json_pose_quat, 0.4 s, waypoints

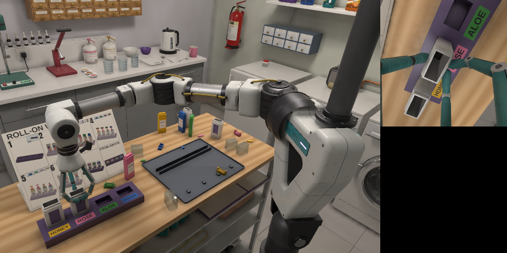R 654 -216 110, 0 -4 -100, -47 88 -3, 24, tips 0 -32 199, 10 8 196, -5 9 196. Base. Camera 395 517 811, -13 -86 -49, -99 11 6
{"arm": {"position": [0.654, -0.216, 0.110], "rotation": [0.005, 0.245, -0.969, 0.018], "gripper": 0.024, "thumb": [0.000, -0.032, 0.199], "index": [0.010, 0.008, 0.196], "middle": [-0.005, 0.009, 0.196]}, "base": [0.000, 0.000, 0.000]}

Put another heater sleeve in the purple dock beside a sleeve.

{"arm": {"position": [0.653, -0.216, 0.109], "gripper": 0.010, "thumb": [0.000, 0.003, 0.188], "index": [0.011, -0.012, 0.192], "middle": [-0.006, -0.017, 0.191]}}
